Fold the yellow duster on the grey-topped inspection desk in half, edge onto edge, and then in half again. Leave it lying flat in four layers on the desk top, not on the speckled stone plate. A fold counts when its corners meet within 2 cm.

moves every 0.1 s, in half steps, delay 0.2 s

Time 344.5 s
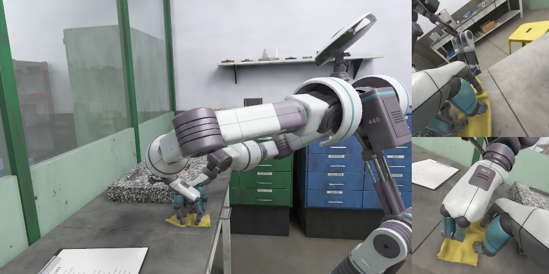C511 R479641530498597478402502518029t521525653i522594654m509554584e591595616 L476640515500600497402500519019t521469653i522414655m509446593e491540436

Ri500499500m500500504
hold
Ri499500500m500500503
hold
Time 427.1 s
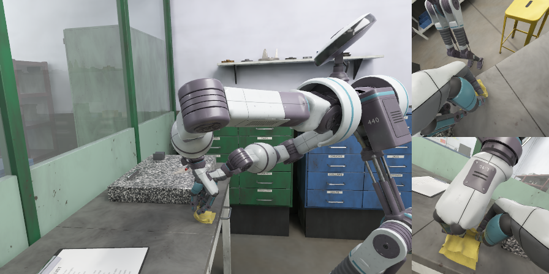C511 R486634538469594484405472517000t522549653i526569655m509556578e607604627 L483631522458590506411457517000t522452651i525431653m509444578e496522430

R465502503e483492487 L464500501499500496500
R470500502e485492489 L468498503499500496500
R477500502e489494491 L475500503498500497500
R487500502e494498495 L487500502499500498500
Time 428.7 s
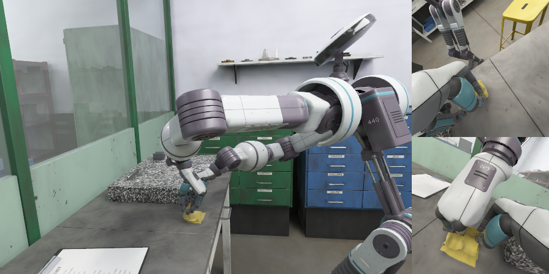C511 R477634539475595483404478516013t521535654i523582655m509554586e600599624 L473632523462592504409462518000t522452651i525431653m509444578e494528432

R507500503498498494500t499491499i499507499
R505500504499498496500t500497499
R506502501500496497500i500501500
R506500501500496497500
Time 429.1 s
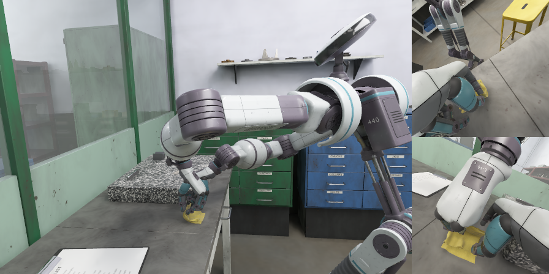C511 R478634539480596481403482515039t521517653i521599654m508555593e599597625 L473632523462592504409462518000t522452651i525431653m509444578e494528432

R506500501
R507500503500498497500
R508502501500498500500
R508502501501498502500
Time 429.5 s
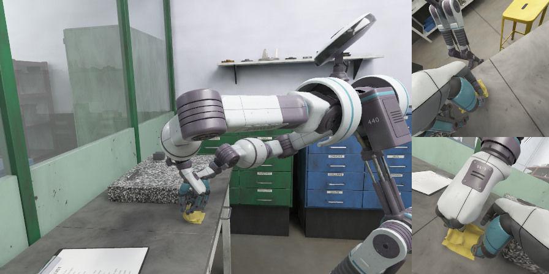C511 R479634539481596481402484513040t522516653i521600655m508555593e599596626 L473632523462592504409462518000t522452651i525431653m509444578e494528432

R508504501501498502500
R507502503501496502500
R507502503501496504500
R508504501502498506500
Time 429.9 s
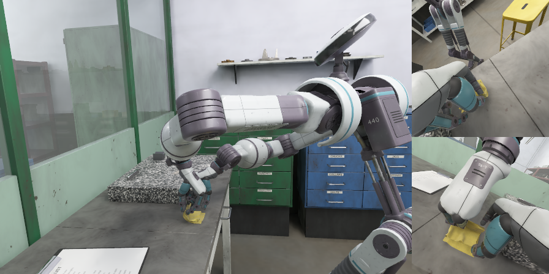C511 R481635540481596482402483511040t522516653i521600655m508555593e601597627 L473632523462592504409462518000t522452651i525431653m509444578e494528432

R508504501502498506500
R508504501502498506500
R507504503502496506500
R508506501
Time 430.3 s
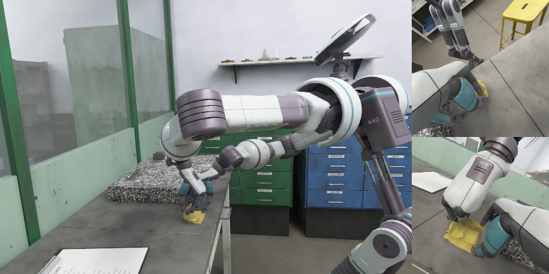C511 R483635540477596483403478509040t522516653i521600655m508555593e603598628 L473632523462592504409462518000t522452651i525431653m509444578e494528432

hold
hold
hold
R498494501500502500500t500504500i500497500 L497502500499500496500
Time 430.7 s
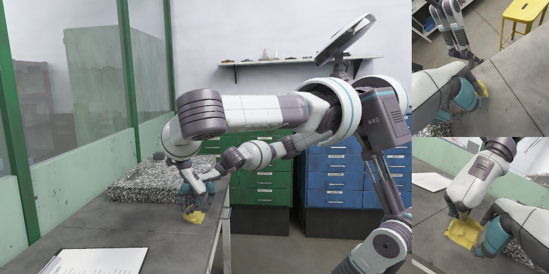C511 R484636540476596483403477507040t522516653i521600655m508555593e605599629 L473632523462592504409462518000t522452651i525431653m509444578e494528432

R498490501498504497500t500507500i500493500 L496504501499500491500
R493492500497504492500t500510500i501490500 L494506502497500485500
R487496499496504488500t500501500i500498500e477480492 L494508502495500479500
R483498500496506488500t500505499i500495499m500500498 L491512501494500475500
R482498498497508490500t499500500i500498500m501500500 L490514503495500472500
